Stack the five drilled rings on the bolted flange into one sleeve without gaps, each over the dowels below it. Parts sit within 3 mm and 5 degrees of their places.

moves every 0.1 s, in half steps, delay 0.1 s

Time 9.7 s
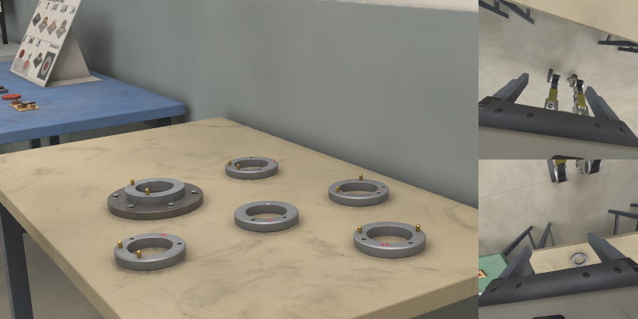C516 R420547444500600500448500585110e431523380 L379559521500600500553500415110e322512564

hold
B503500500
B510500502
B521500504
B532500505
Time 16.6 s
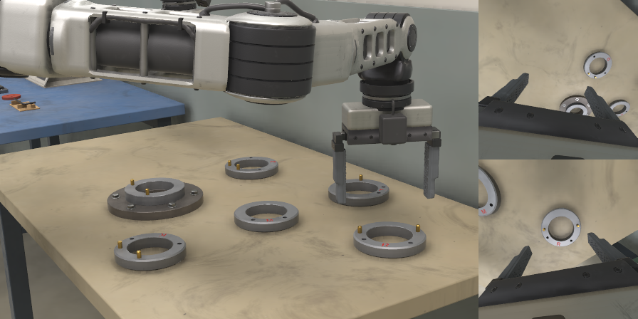C516 R550593493500600500600500506110e509532434 L474567608500600500572500431110e402517611

R509542515499500497500
R508542512
R504540506500500500500
R502534501
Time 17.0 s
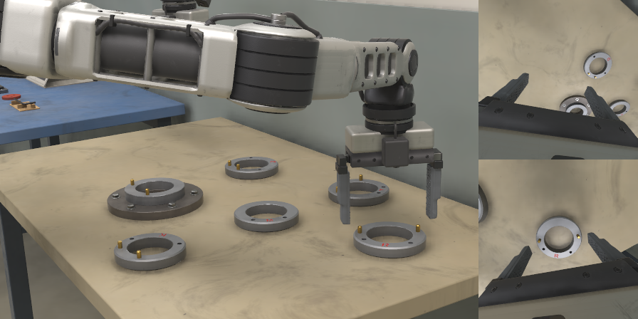C516 R551602496500600500600500506110e510536437 L474567608500600500572500431110e402517611

R500526500
R500518500
R500510500
R500506500
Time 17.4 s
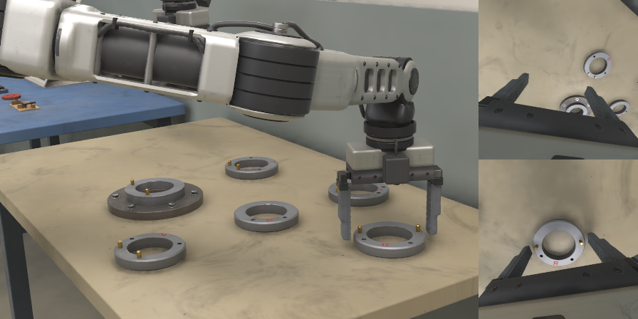C516 R551606496500600500600500506110e510537438 L474567608500600500572500431110e402517611

R500502500
hold
hold
R500500500500500500460
R500500500500500500460
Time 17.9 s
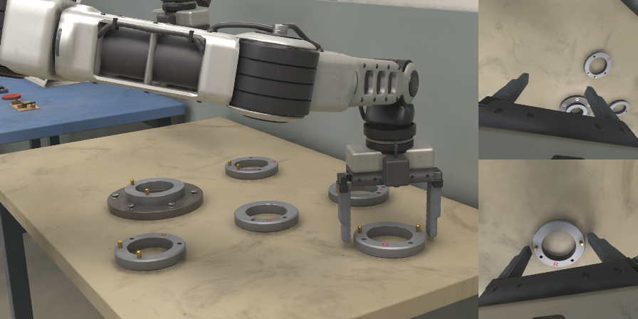C516 R551606496500600500600500506099e510537438 L474567608500600500572500431110e402517611

R500500500500500500460
R500500500500500500490
R500500500500500500490
R500500500500500500490
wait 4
R500488500
R498474499
R500452500500502500500
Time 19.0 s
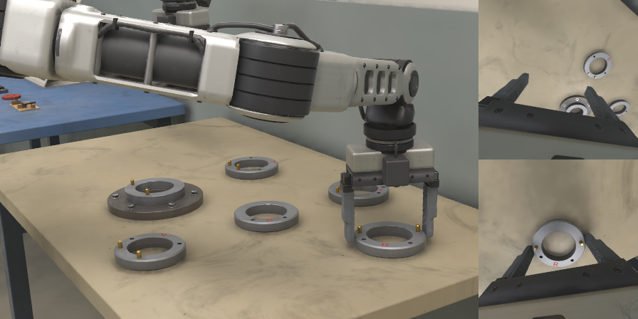C516 R551605496500600500600500506100e510537438 L474567608500600500572500431110e402517611

R497436503500504500500
R485422511500508500500
R467422521500510500500
R446444534500514500500
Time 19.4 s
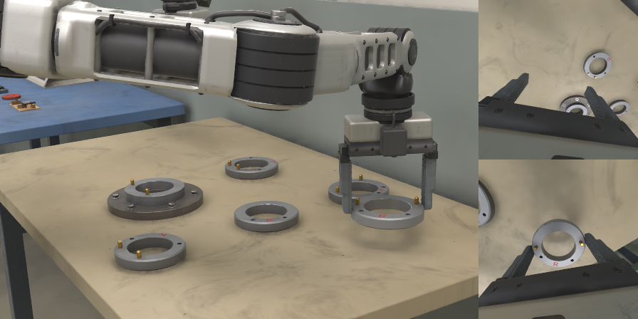C516 R549592497500600500600500501100e510532436 L474567608500600500572500431110e402517611

R431474544500518500500
R423492548500518500500
R419500548500518500500
R416500549502518501500
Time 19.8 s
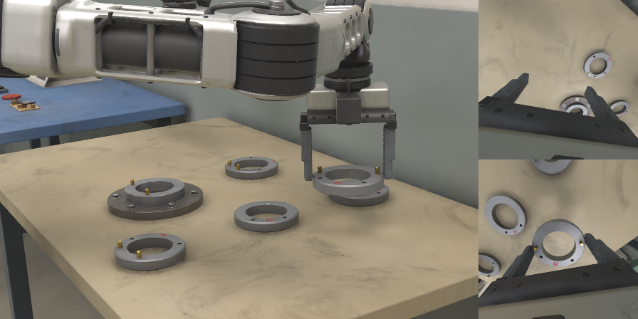C516 R534587506500600500599500488100e511532439 L474567608500600500572500431110e402517611

R418498550502518501500
R420498551500518500500
R420500549499518502500
R421500547499518502500
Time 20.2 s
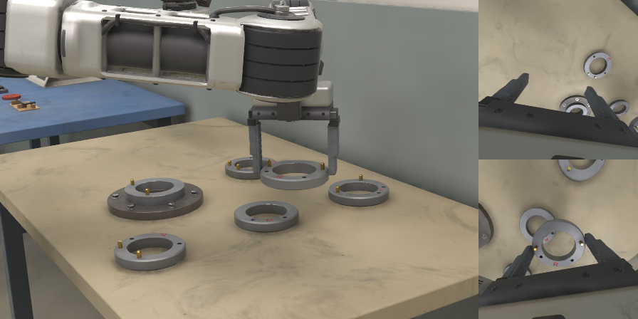C516 R516587518500600500597500474100e512534447 L474567608500600500572500431110e402517611

R423496548500518500500
R423496548500518500500e502500557
R421498547500518500500
R421498547500518500500
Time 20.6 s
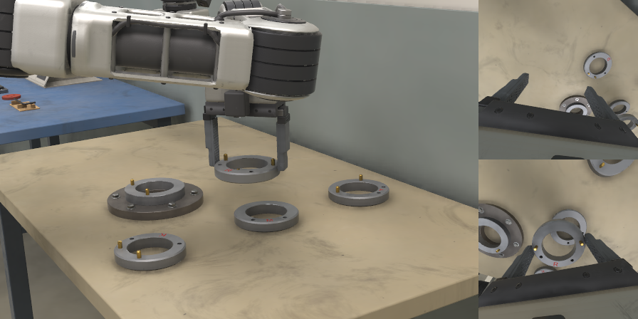C516 R499588528500600500592500461100e512535459 L474567608500600500572500431110e402517611

R419498546500516500500
R419498548500516500500
R418500545500518500500
R424498541502518501500
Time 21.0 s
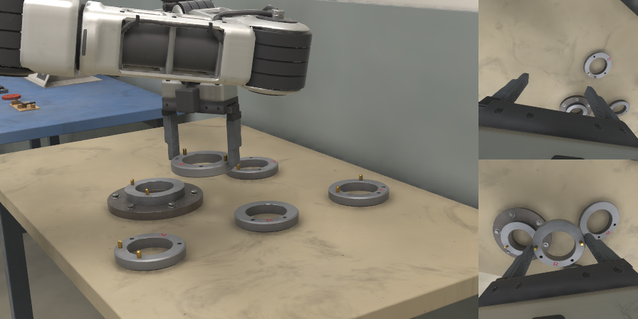C516 R481588539500600500586499449100e510538475 L474567608500600500572500431110e402517611

R433496539502516501500
R447496532500512500500
R459498526500508500500
R472498519500506500500
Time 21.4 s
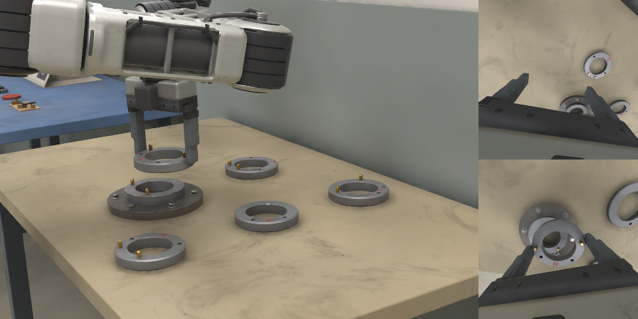C516 R467588546501600500580499440100e505539487 L474567608500600500572500431110e402517611

R483498510499504502500
R492496503
R497496501
hold
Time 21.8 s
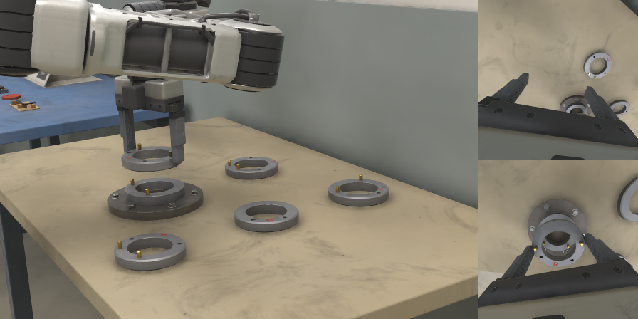C516 R464588549500600500579500438100e504539489 L474567608500600500572500431110e402517611

hold
R500502500
R500508500
R500514500
R499518502501502498500
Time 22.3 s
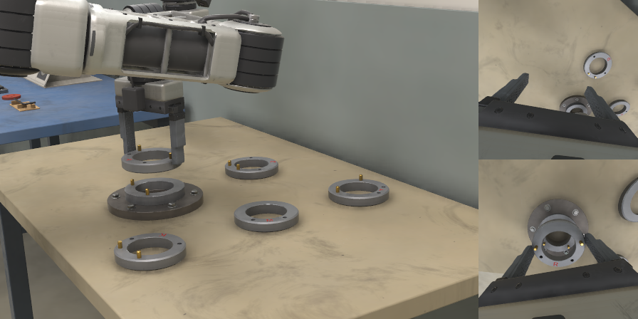C516 R464590549500600500579500438100e504540489 L474567608500600500572500431110e402517611

R499520502
R499516502
R499510502
R499506502
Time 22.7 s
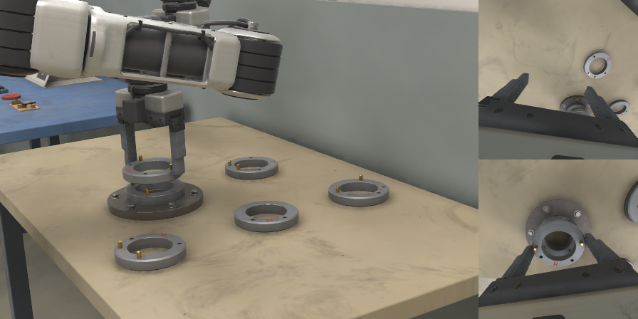C516 R464595549501600500578500438100e503542489 L474567608500600500572500431110e402517611

hold
hold
hold
hold
R503496499501500503500
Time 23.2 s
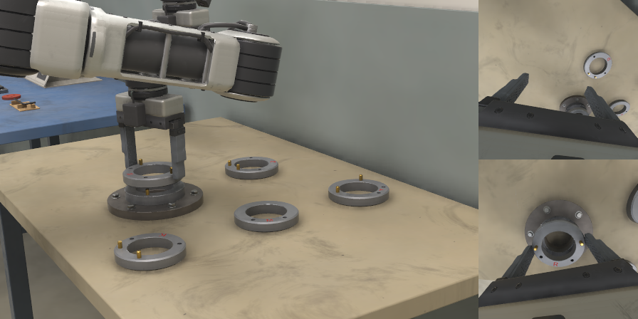C516 R464595549501600500578500438100e503543489 L474567608500600500572500431110e402517611

R503498499
hold
R500500500
R500502500
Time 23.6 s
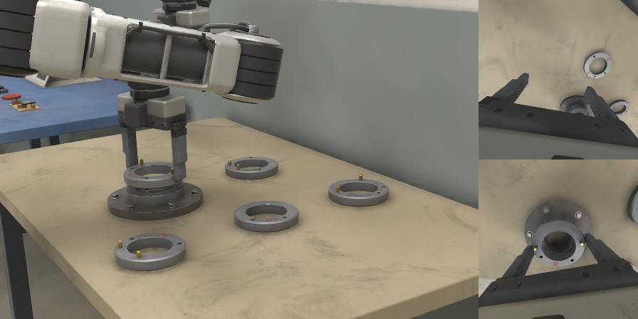C516 R464596549499600501578501438100e503543488 L474567608500600500572500431110e402517611

R500502500
R500502500
R500502500
R500502500
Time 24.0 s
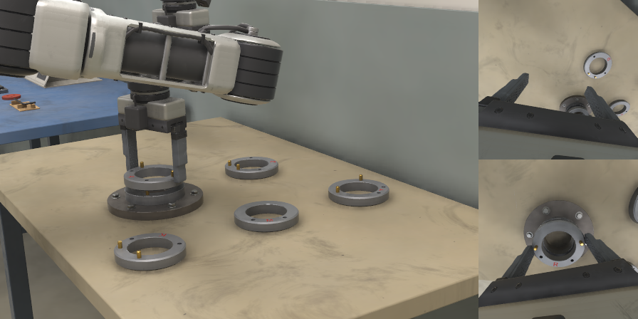C516 R464597549499600501578501438100e503544488 L474567608500600500572500431110e402517611

R500500500
R500502500
R500502500
R500502500
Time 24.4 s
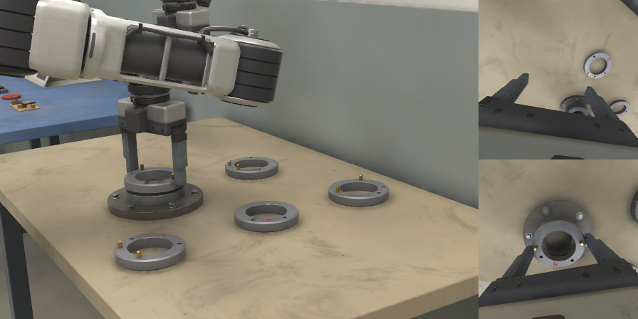C516 R464598549499600500578501438100e503544488 L474567608500600500572500431110e402517611

R500502500
R502504501
hold
hold
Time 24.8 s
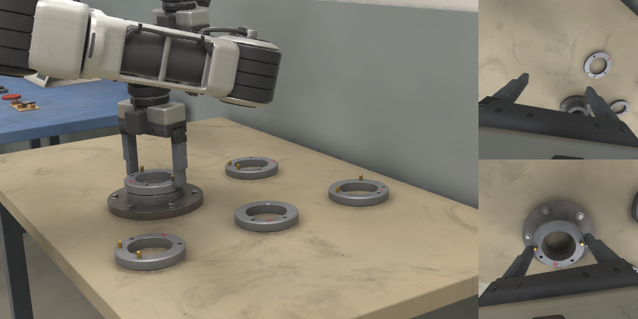C516 R464599549500600500578500438100e503544488 L474567608500600500572500431110e402517611

hold
R500498500500500500500
hold
hold
hold
R500496500
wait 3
R500500500500500500514
hold
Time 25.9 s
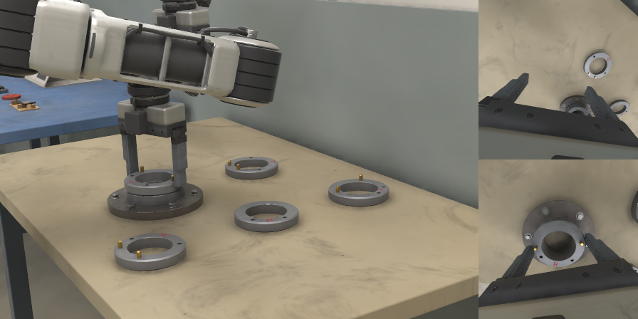C516 R464599549500600500578500438100e503544488 L474567608500600500572500431110e402517611

hold
hold
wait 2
R500492500 L503500499
R500480500500498500500 L505502498
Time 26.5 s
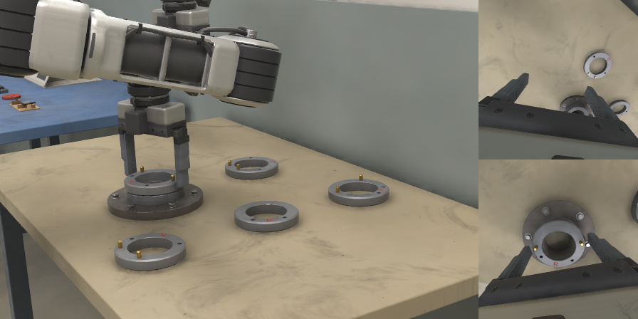C516 R464599549500600500578500438110e503544488 L474567608500600500572500431110e402517611

R502458501502496501500 L510502496500502500500
R506442501500494500500 L517504492500504500500
R522442499500482500500 L520506489500506500500
R540454498500472500500 L523506488502506501500
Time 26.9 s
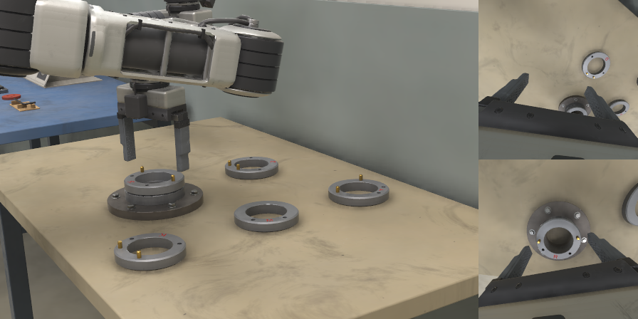C516 R466589549500600500581500441110e505538488 L477568607500600500571500429110e405518610

R552474496500466500500 L523506486502506501500
R554490495500464500500 L524506484500506500500
R555500498500466500500 L525508487500506500500
R554504497500466500500 L525508487500506500500
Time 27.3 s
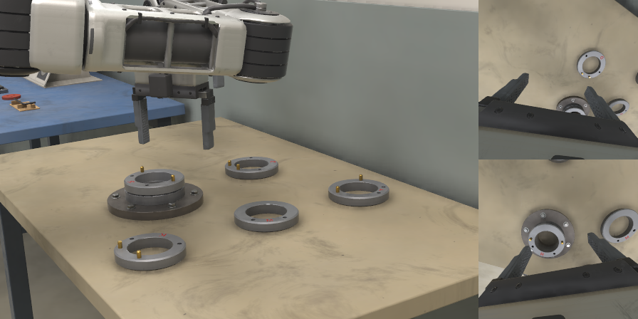C516 R475584549500600501592500461110e507535484 L481569604500600500568500426110e409518607

R554506497500466500500 L525506487500506500500
R555504498500466500500 L525506487500506500500
R555502498500464500500 L525506487500506500500
R555504498501464498500 L523508486501506498500
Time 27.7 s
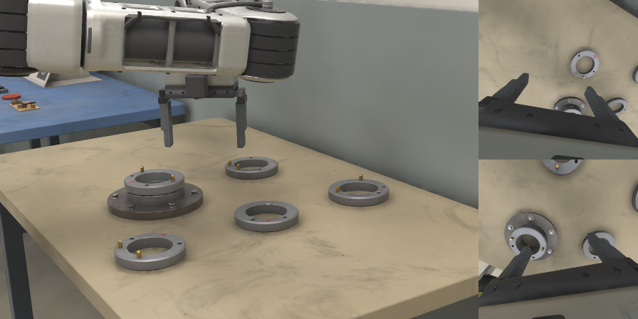C516 R489585548499600500599501489110e509534478 L488571601499600500564501423110e416519602

R554502497501464498500 L523508486501506498500
R554500497500466500500 L523510488500506500500
R555502498500466500500 L521512487500506500500
R557504498500464500500 L521514487500506500500
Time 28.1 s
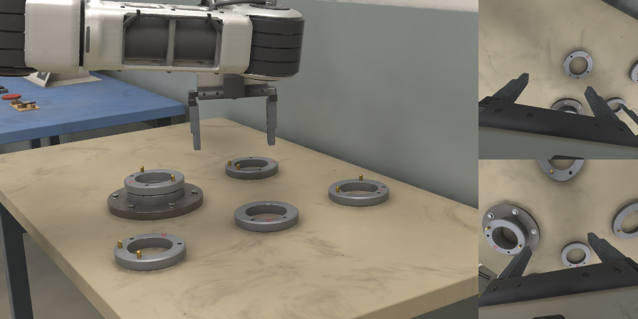C516 R501585547499600500599501516110e510533475 L493573598500600500560500420110e421520599

R558502497501464498500 L519516486500506500500
R559502495501466498500 L519518486500504500500
R558502497500466500500 L518518488500504500500
R556502500500464500500 L516518487500504500500
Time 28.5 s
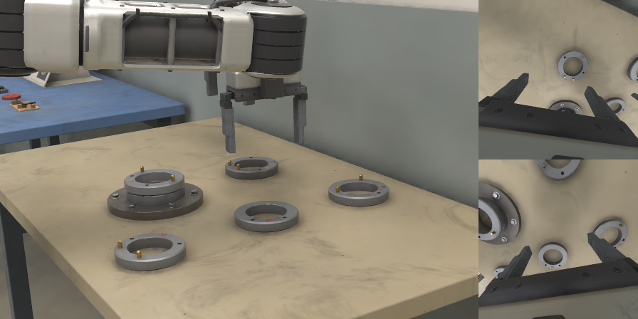C516 R512586546500600500592500539110e511533474 L496576595500600500557500418110e424522596

R555502499501464498500 L514520488
R554500497501466498500 L512522488500502500500
R554502497500466500500 L511522485
R555502499500464500500 L510524487500502500500
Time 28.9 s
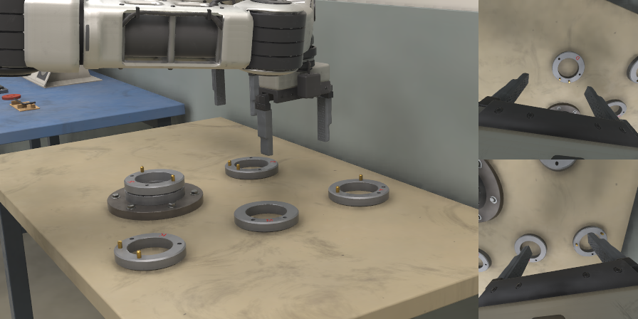C516 R524586546500600500579500562110e510532475 L499580593500600500555500417110e428524592

R556502500501464498500 L512524488500504500500
R555502499501466498500 L512522488
R553504499500468500500 L510520487
R549502497500470500500 L507520488501502498500
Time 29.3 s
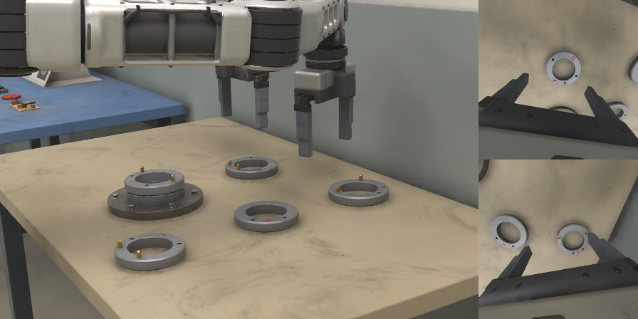C516 R538587545499600500557500582110e509531480 L502586589499600500554500416110e431527588

R540502498501474498500 L506516492
R531502498501480498500 L505512493
R522502501500488500500 L504508495
R513502501500494500500 L503506497
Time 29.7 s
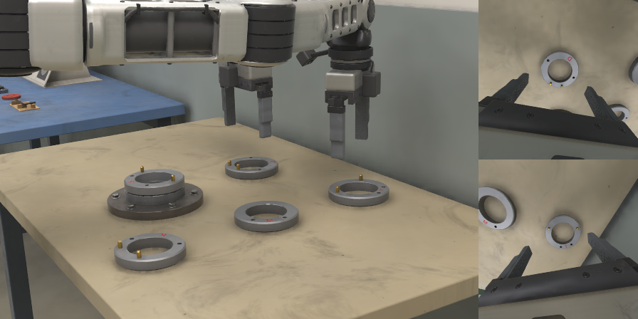C516 R546587545499600501542500591110e507530484 L503589588500600500553500415110e431529587

hold
hold
hold
L500508500
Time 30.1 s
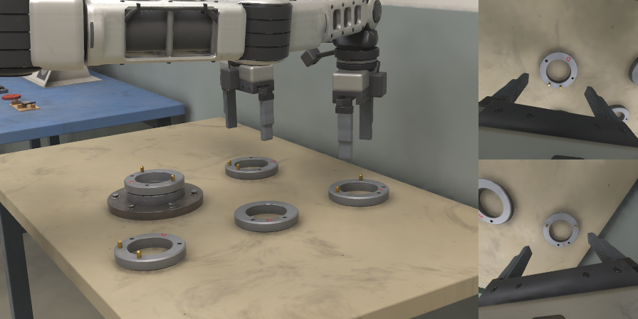C516 R547587545499600501540500592110e507530485 L504590587500600500553500415110e432529587

L502518501
L502528501
L502536501499500502500
L501546498
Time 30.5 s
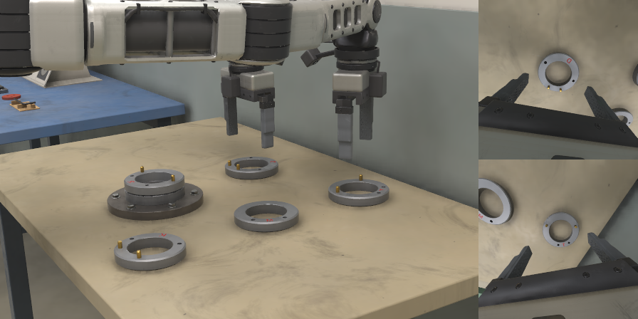C516 R547587545499600501540500591110e507530485 L504594588500600500553500415110e432531586

L502550496
L502544501
L502534501
L500522500
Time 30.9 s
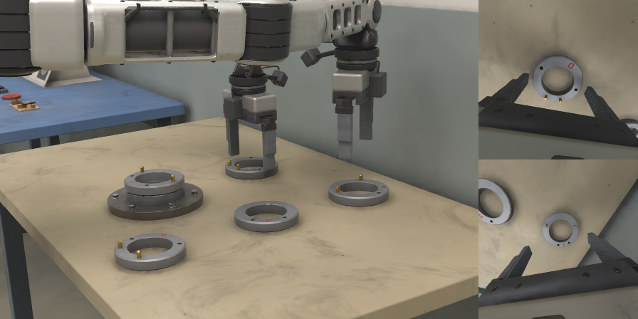C516 R547587545499600501540500591110e507530485 L504605587499600500553500415110e434537581

L500512500
hold
L500502500
hold
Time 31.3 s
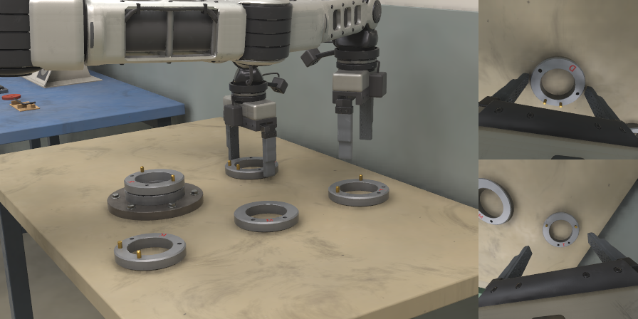C516 R547587545499600501540500591110e507530485 L504607587499600500553500415110e434538581

hold
L500500500500500500460
L500500500500500500460
L501500498498500499460
L501500498498500499490
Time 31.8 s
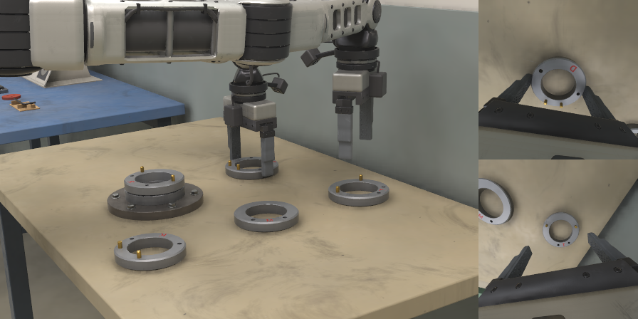C516 R547587545499600501540500591110e507530485 L504607587499600500553500415099e434538581

L501500498500500500490
L501500498500500500490
hold
hold
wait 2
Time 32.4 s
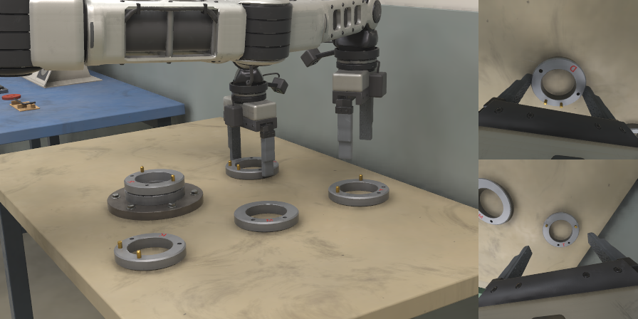C516 R547587545499600501540500591110e507530485 L504607587499600500553501415099e434538581

L500490500
L499476502
L499452502
L496432500499498497500
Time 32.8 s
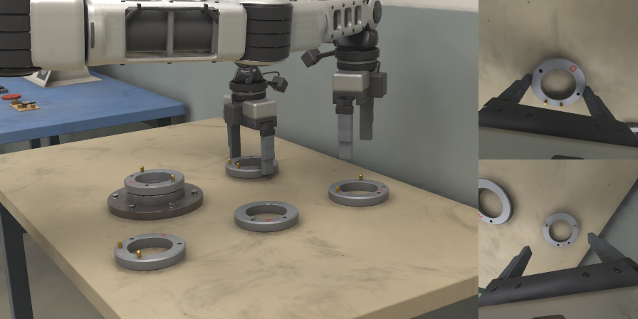C516 R547588545499600500540500591110e507530485 L504604587499600500553500415099e433536583

L493416495499494497500
L488412486500492500500
L470430468500486500500
L451454453500478500500
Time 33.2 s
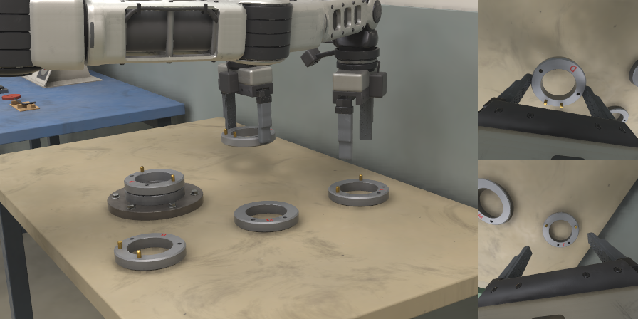C516 R547587545499600501540500591110e507530485 L502587585500600500557500418099e429527591

L439478444499474502500
L435492438497474501500
L436498436498474499500
L435500438500472500500
